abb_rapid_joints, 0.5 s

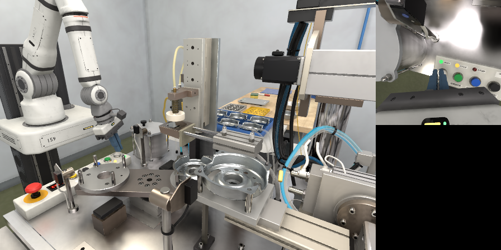R joints -9 28 146 100 12 -105, 384 101 940, 12 23 -97, 27 -94 -19, 4. Torso joints 612. Camera 1045 -386 1316, -53 78 -34, 83 56 0
MoveAbsJ [-9.4,27.6,145.6,100.1,12.3,-105.3], vmax, fine, tool0;
g_MoveTo 3.8;
Set_torso [611.7];

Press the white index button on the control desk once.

MoveAbsJ [-9.4,13.9,145.0,46.7,16.6,-50.4], vmax, fine, tool0;
g_MoveTo 66.3;
